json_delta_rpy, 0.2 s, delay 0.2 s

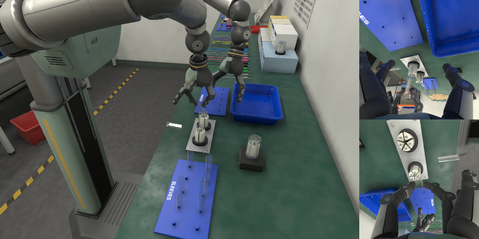R 447 47 127, 3 11 -99, -99 12 -2, 13, tips 0 -16 145, 23 91 138, 0 15 146, -23 91 138. L 530 165 106, -15 -34 -93, 92 -39 0, 105, tips 0 62 145, 23 -102 129, 0 -61 147, -23 -102 129. Base. Camera 560 -671 568, -21 79 -58, 97 24 -3

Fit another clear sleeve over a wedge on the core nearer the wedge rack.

{"right": {"position": {"x": 0.5, "y": 0.9, "z": -2.0}, "grip": 0.00}, "left": {"grip": 0.84}}
